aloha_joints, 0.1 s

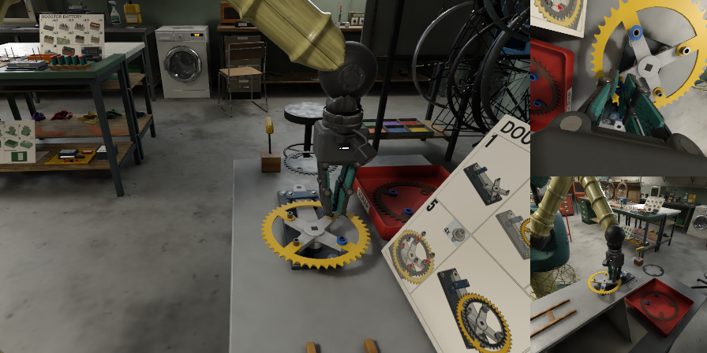R joints 146 -5 -45 111 35 -51 -98, 591 -538 969, 1 0 -100, -59 81 -1, 13. Torso joints 507. Base. Camera 75 -714 1312, 74 47 -48, 53 -85 0
[2.552, -0.091, -0.785, 1.943, 0.608, -0.898, -1.702, 0.12, 0.507, 0.000, 0.000, 0.000]

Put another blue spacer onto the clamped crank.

[2.549, -0.092, -0.785, 1.947, 0.607, -0.900, -1.703, 0.09, 0.508, 0.000, 0.000, 0.000]
